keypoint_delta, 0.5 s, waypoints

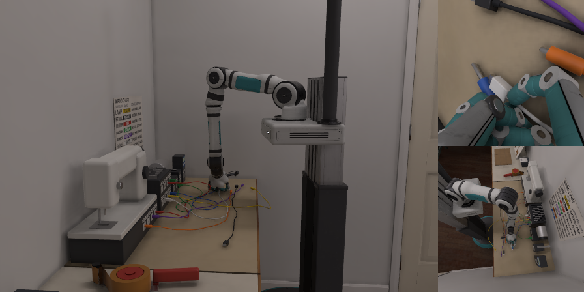R 4 554 2019, 8 73 67, -66 55 -51, 25, tips 0 25 111, 8 -3 132, -17 -20 79, -7 7 131, -34 -13 148. Base. Camera 561, 0 15 99, 100 0 0

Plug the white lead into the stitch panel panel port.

R500491502499505495505500499t500503495i494503494m502501508r505496494l505505499 B500500500
